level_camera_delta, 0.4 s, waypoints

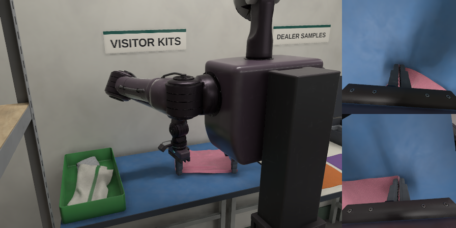R 265 614 1090, 0 100 3, 2 3 -100, 3. L 20 614 1084, -2 100 3, -49 -4 87, 3. Base. Camera 628, -1 30 95, 100 3 0

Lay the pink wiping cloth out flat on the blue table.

R501498502500500500501 L499497501500499500502 B500500500
